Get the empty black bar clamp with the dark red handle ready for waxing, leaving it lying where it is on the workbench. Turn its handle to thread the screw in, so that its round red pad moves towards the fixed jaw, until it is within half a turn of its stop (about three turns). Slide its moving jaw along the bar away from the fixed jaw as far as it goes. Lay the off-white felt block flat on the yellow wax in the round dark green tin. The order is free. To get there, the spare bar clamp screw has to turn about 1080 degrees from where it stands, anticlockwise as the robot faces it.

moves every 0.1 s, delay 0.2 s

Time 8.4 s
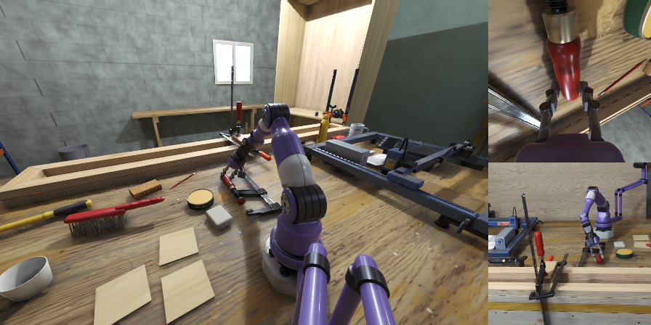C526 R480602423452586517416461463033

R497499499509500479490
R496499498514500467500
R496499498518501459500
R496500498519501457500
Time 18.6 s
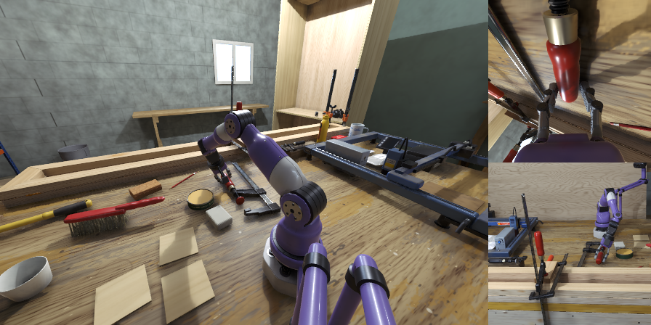C526 R479603423504592539410521461040

R504498501482500542500
R504497500489500525500
R502499500496500509500
hold
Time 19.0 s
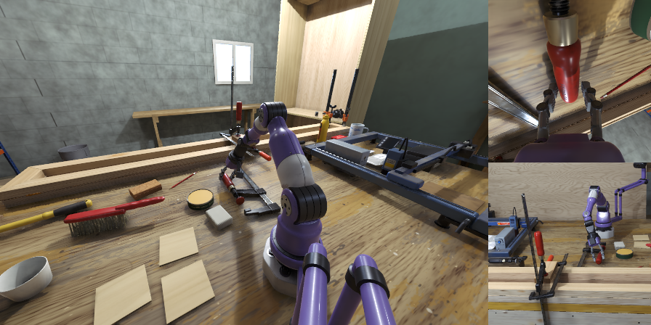C526 R480602423454587518415462464040

R500500500
R500500500500500500486
hold
hold
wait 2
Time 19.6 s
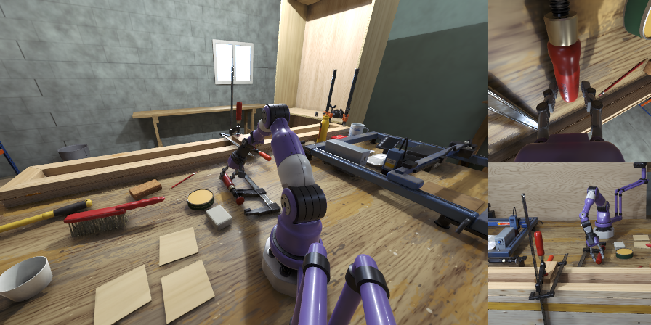C526 R480603423452586517416460464040

hold
R500499500501500498500
R499498499504500490500
R497498499509500479490
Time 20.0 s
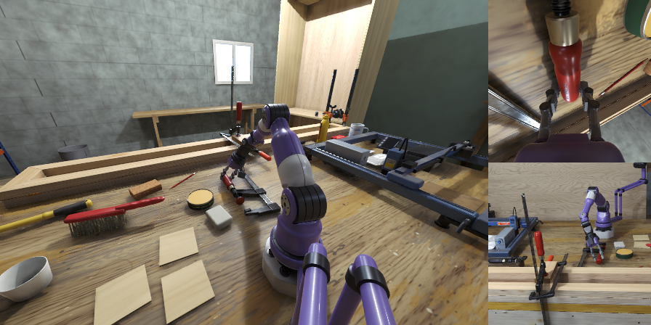C526 R480603423453586517415461464033

R496499498514500467500
R496499498518500459500
R496500498519500456500
R495500497519500458500
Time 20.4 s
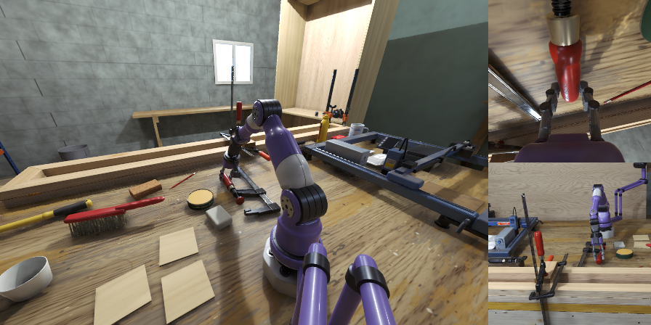C526 R479603423488594532408502460033

R496501497516500467500
R497501498512500476500
R499501499506501488500
R500502499502501496500
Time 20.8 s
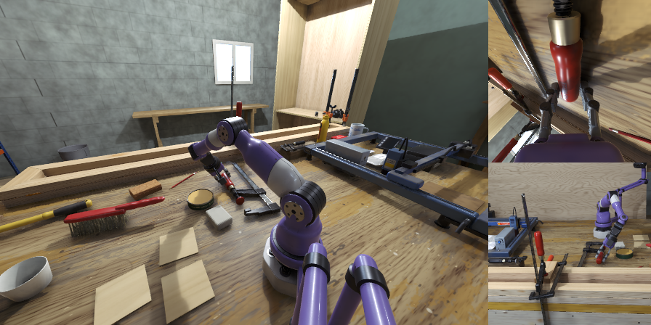C526 R478603422538576554426560468033

hold
hold
R500502500500501500514
R500502500500501500506
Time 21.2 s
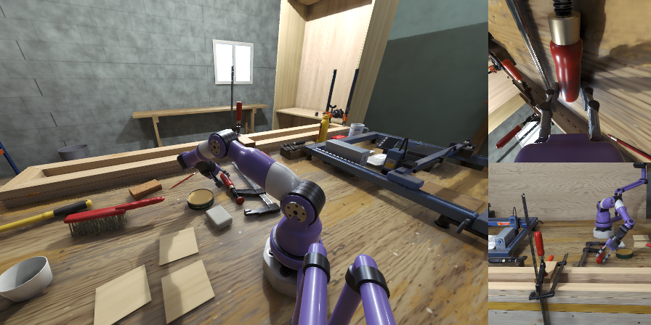C526 R477602422543571556431566470033

hold
hold
R501502500498500504500
R502501503492500519500
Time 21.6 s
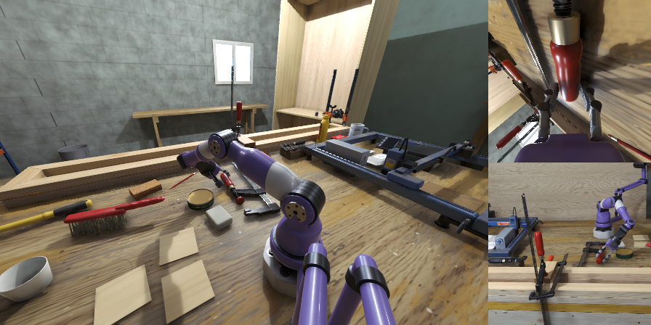C526 R477603422543571556431566470047

R504500504485500534500
R504499502481500542500
R504499500480500545500
R504499501480500546500
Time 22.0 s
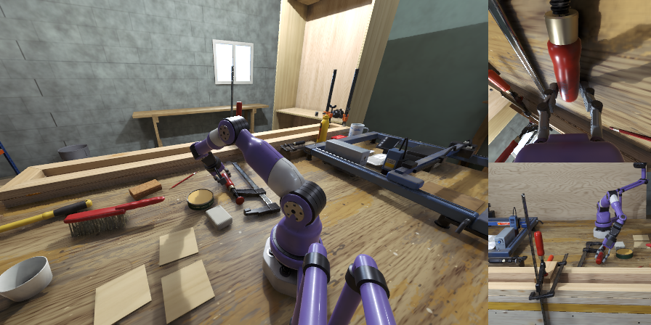C526 R478603423515589544413533463039

R504498501481500544500
R504498500488500529500
R502498500495500512500
hold
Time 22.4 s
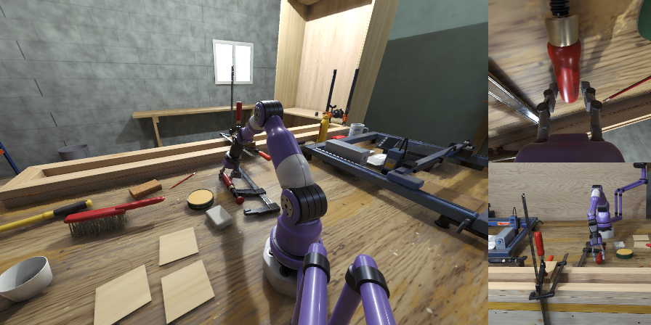C526 R480603423457588519414465463039

hold
R501500500500500500487
hold
R500500500
hold
